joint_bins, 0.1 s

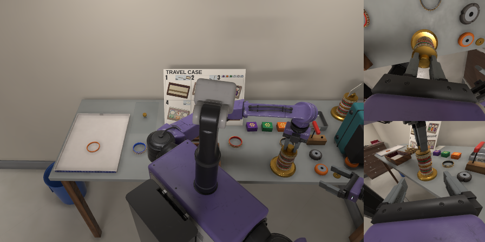R joints 82 45 73 60 152 92 -138, 583 -179 877, -8 97 -21, 100 8 0, 94. L joints 86 8 102 65 -57 -122 -57, 572 3 907, 0 0 -100, 42 -91 0, 29. Torso joints 670. Base. Camera -267 -295 1858, 44 55 -71, 76 -64 -2

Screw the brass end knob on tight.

128 128 128 128 128 128 128 255 127 128 130 128 128 126 112 72 128 128 128 128
